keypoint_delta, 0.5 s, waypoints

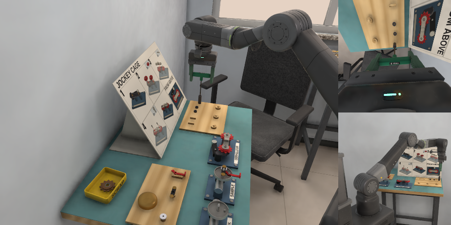R 142 508 1082, 1 100 0, -97 1 26, 75. Base. Camera 635, 0 53 85, 100 -1 0

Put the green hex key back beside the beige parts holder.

R501515499490501503509501498 B500500500
